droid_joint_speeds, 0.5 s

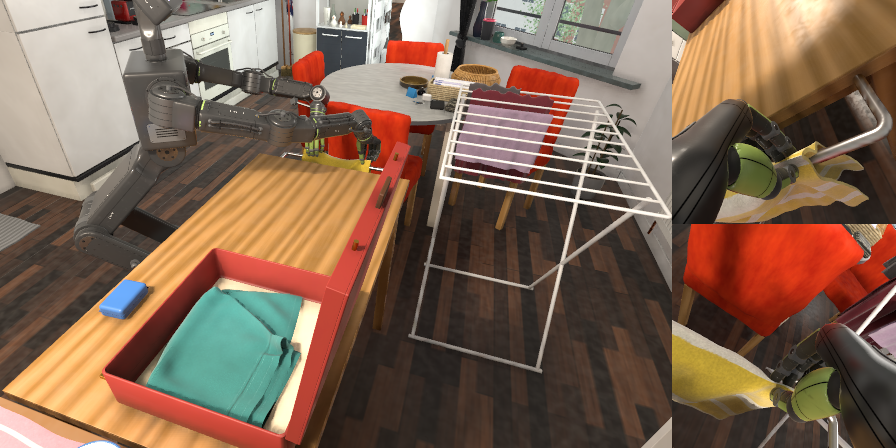R joints 76 14 -74 31 95 -53 -38, 695 -123 9, 0 1 -100, 70 72 1, 4, tips 14 37 124, 21 55 126, 4 58 125, -12 60 121, -28 52 109. L joints 72 12 -75 54 105 -81 -80, 518 4 5, 0 0 -100, 45 89 0, 4, tips 15 -36 124, 21 -55 126, 4 -56 125, -13 -65 121, -27 -51 109. Torso joints 328. Base. Camera 141 -1422 724, 26 76 -59, 95 -31 3

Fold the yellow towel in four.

[0.02, 0.01, 0.00, 0.03, -0.01, -0.02, 0.03, 1.00, 0.002, 0.029, -0.013, -0.001, -0.016, -0.007, 0.001, -0.010, -0.003, 0.000, -0.004, 0.000, 0.000, 0.000, 0.000, 0.01, 0.00, 0.01, 0.01, 0.00, -0.01, 0.02, 1.00, 0.004, -0.030, -0.014, -0.001, 0.020, -0.007, 0.000, 0.010, -0.004, 0.002, 0.005, -0.001, 0.000, 0.002, 0.000, 0.000, 0.000, 0.000, 0.000]
